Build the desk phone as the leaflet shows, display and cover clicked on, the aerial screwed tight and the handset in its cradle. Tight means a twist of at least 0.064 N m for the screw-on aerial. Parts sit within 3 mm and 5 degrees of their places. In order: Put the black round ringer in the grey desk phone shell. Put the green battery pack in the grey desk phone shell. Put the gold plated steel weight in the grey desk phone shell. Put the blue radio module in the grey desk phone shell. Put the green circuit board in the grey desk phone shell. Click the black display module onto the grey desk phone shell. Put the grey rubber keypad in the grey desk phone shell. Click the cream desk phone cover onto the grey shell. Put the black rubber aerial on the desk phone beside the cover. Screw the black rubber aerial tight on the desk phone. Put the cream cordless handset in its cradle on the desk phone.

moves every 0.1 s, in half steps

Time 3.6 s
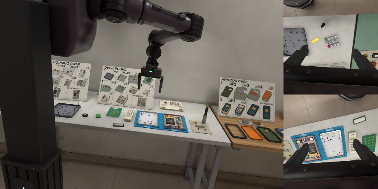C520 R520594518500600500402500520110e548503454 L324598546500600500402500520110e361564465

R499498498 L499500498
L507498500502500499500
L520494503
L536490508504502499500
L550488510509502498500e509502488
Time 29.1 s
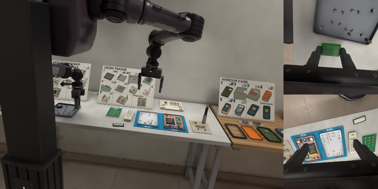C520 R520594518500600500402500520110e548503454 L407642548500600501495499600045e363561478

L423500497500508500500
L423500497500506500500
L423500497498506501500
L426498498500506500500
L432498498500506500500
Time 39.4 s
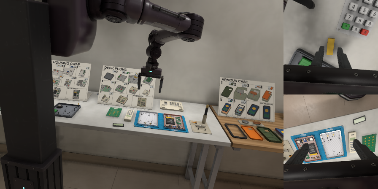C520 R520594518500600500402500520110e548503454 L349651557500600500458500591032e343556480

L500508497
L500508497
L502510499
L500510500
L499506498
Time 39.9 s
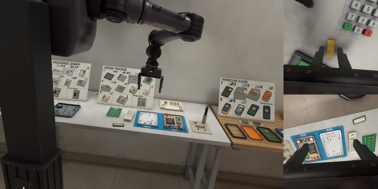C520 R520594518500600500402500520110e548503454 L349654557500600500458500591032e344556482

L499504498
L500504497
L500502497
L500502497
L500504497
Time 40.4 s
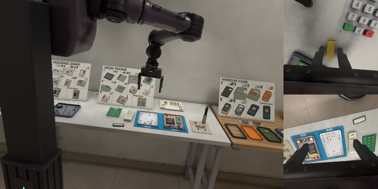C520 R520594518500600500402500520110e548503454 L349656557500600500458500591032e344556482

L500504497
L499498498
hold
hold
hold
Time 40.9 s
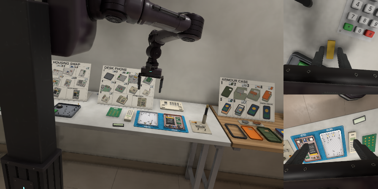C520 R520594518500600500402500520110e548503454 L349656557500600500458500591032e344556483

hold
L500498497
hold
hold
L500498497500500500495
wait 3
L499498498500500500495
hold
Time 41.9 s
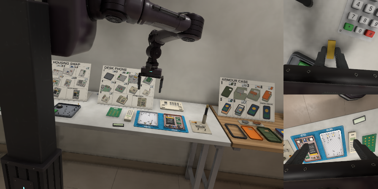C520 R520594518500600500402500520110e548503454 L349656557500600500458500591022e344556482

L499498498500500500495
hold
L500498497500500500495
hold
hold
hold
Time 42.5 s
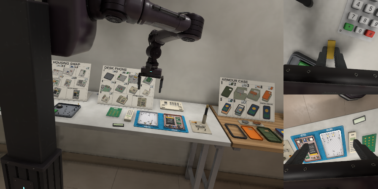C520 R520594518500600500402500520110e548503454 L349656557500600500458500591017e344556482

L499484498502502499500
L500468500
L503456498500502500500
L506452498500504500500
L513466498500510500500
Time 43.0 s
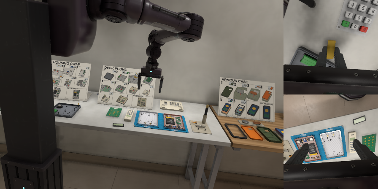C520 R520593518500600500402500520110e548503454 L350647557500600501460499592017e343557479

L526484501498518501500
L545494504498522501500
L560496508500524500500
L574496505500524500500
L578496504500524500500
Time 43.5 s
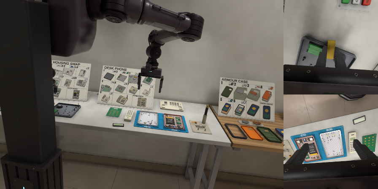C520 R520594518500600500402500520110e548503454 L364645558499600500479500598017e346557482

L581496505502524499500
L578498504502524499500
L571498505500522500500
L565502504499522498500
L550514503499518498500
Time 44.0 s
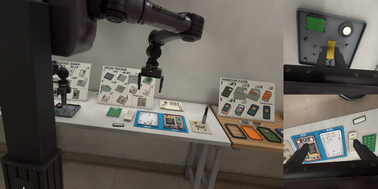C520 R520594518500600500402500520110e548503454 L385646560500600500501500600017e354556487

L533524501502512499500
L519522499502506499500
L510514497500504500500
L504504499
hold
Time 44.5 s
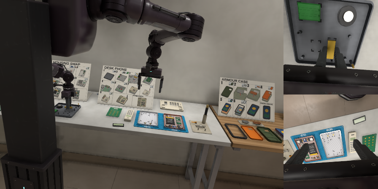C520 R520594518500600500402500520110e548503453 L390650560500600500508500600017e358555490

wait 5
L498498497
hold
hold
hold
L499502498
L500506500
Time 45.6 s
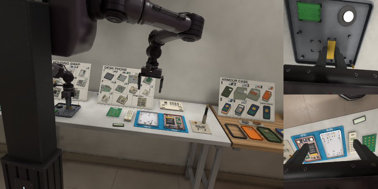C520 R520594518500600500402500520110e548503453 L390651560500600500508500600017e358555490

L503508500
L502508499
L500510497
L499508498
L499504498502500499500
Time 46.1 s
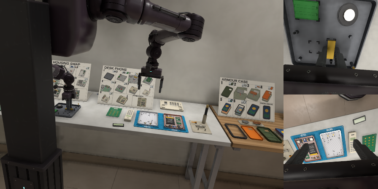C520 R520594518500600500402500520110e548503453 L391654561500600500508500600017e359554492

L499502498
L498502497
L499500498
L499502498
hold
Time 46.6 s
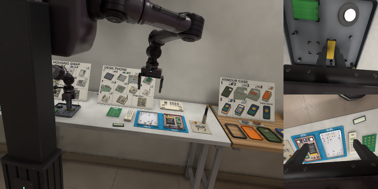C520 R520594518500600500402500520110e548503453 L391655561500600500508500600017e359554492

L500502497
L499498498
hold
hold
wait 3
L498496497
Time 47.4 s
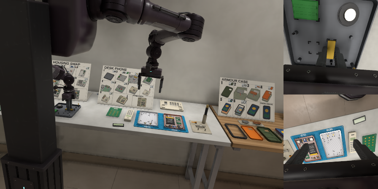C520 R520594518500600500402500520110e548503453 L391655561500600500508500600017e359554492

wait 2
L498498497
L498500497
hold
L499502498
hold
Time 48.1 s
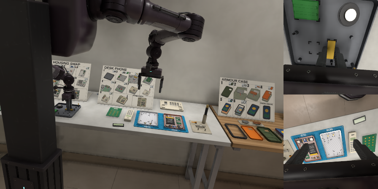C520 R520594518500600500402500520110e548503453 L391655560500600500508500600017e359554492

L498502497
L498502497
L498498497
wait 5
L499498498500500500515
L497498500500500500510
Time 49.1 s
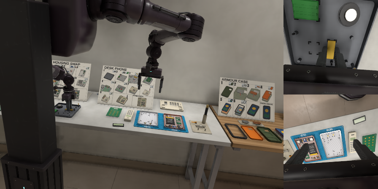C520 R520594518500600500402500520110e548503453 L391655560500600500508500600017e359554492

hold
L498498497
hold
hold
hold
hold
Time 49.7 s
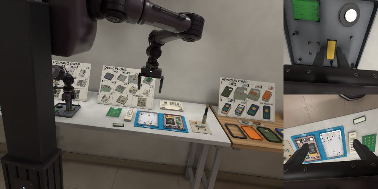C520 R520594518500600500402500520110e548503453 L391655560500600500508500600027e359554492

L499486498
L500470497
L500454497500498500500
L498440497500492500507
L496426498500482500500
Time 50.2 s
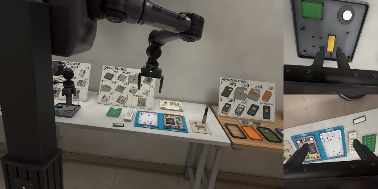C520 R520594518500600500402500520110e548503453 L391644560500600501504499600027e357556488

L496420495500474500512
L494420495499470498500
L489420496497468500506
L486418495498468501500
L487424492500470500500
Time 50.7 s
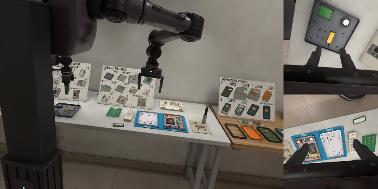C520 R520594518500600500402500520110e548503454 L388621560500600501475499597045e364560481

L490456490498480501500e546506481
Le519504486
hold
L499498498500500500503e501502492
L496486498502496499500e509504486
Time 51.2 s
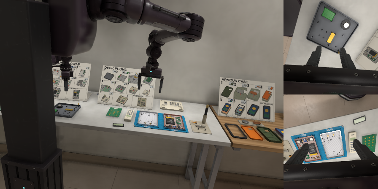C520 R520594518500600500402500520110e548503454 L387618559499600500469500595045e371562476

L494468495502488499505e520502487
L492462493500486500500e520500493
L494472492500488500500
L495486494
L495494496
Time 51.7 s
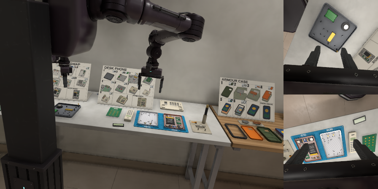C520 R520594518500600500402500520110e548503454 L386611558500600500460500592050e375562472

hold
hold
hold
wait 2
L500500500500498500500
L504498505502498499500
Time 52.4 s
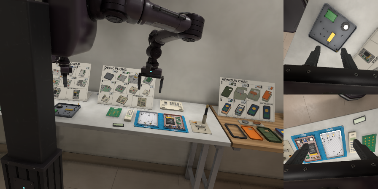C520 R520594518500600500402500520110e548503454 L386611558500600500460500592050e375562472

L508496511504498499500
L514494515507496500500
L521492519510494500500
L527492523512494499500
L532492526512494499500
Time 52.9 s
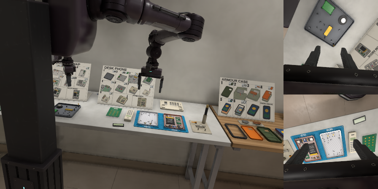C520 R520594518500600500402500520110e548503454 L392610563500600507456493590050e372562474

L536492528514492499500
L540488530519494499500
L542476536524498499500
L541448545531504502500
L540414547539514506500e449482543
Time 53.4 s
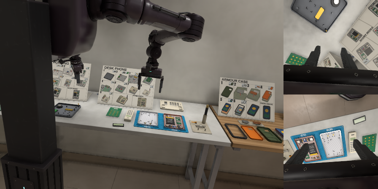C520 R520594518500600500402500520110e548503454 L403603573499596527454475585050e364561479

L539388539543526511500e440470557
L532382523542534513500e439462562
L530388507538536514500e439452565
L540402493533540511500e444440572
L550426483521540502500e449428575
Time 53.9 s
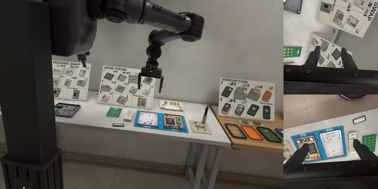C520 R520594518500600500402500520110e548503453 L415574578504579561484440578050e347549496

L548458474506536495500e458424571
L539482469491526492500e466420565
L523500463482510489500e473418557
L507510465475494483500e474418549
L492518469471480481500e475422541
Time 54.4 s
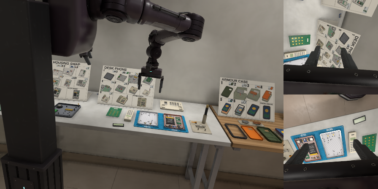C520 R520594518500600500402500520110e548503453 L423570570521582554492447584050e338528512

L478522474469468481500e479424533
L463524477468460484500e482426526
L450522480469456488500e480426520
L439520481468452491500e482432513
L430518482470448493500e480436507
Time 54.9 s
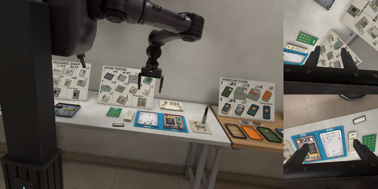C520 R520593518500600500402500520110e548503453 L413577564515592535453475585050e331508518

L424514482471444494500e482440503
L422508483473444497500e483444500
L424506484476446498500e482450496
L427504482479446498500e482452493
L431500481480448500500e485456494
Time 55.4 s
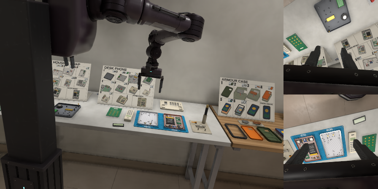C520 R520593518500600500402500520110e548503453 L392580560505598517415495552050e325493517

L439496481482452499500e488466491
L445496483484454499500e488470491
L452496486486460501500e494476495
L459494485488466501500e496478495
L468496487491472502500e498486497
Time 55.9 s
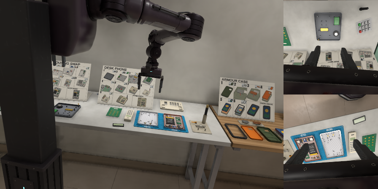C520 R520594518500600500402500520110e548503453 L378579556501600503401500514050e321485513

L476496488493480500500e498492497
L484496492496486501500e500492500
L491498494498492501500e501496502
Le506500505
L498500497
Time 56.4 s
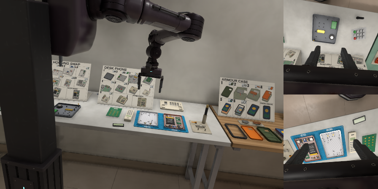C520 R520593518500600500402500520110e548503453 L374579555500600500400500502050e320483512

hold
hold
hold
B503499500
B508497500
B514495500
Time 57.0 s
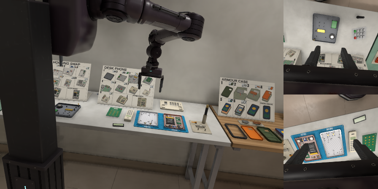C520 R520593520500600500402500520110e549503455 L375578556500600500400500503050e320483514

B520493500
B525492500
B530490501
B534489501
B537487501
